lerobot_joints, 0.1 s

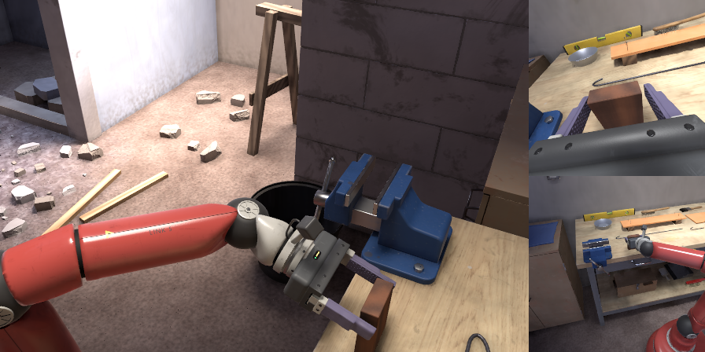R joints 14 -17 -30 108 -77 49 78, 238 -447 954, 0 -95 -31, -100 0 0, 85. Torso joints 195. Camera -283 -543 1518, 73 39 -56, 47 -88 1
{"j1.pos": 13.6, "j2.pos": -16.9, "j3.pos": -29.5, "j4.pos": 107.9, "j5.pos": -77.3, "j6.pos": 49.4, "j7.pos": 78.3, "grip.pos": 77, "t1.pos": 194.7}

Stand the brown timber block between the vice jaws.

{"j1.pos": 13.6, "j2.pos": -16.9, "j3.pos": -29.5, "j4.pos": 107.9, "j5.pos": -77.3, "j6.pos": 49.4, "j7.pos": 78.4, "grip.pos": 47, "t1.pos": 194.7}
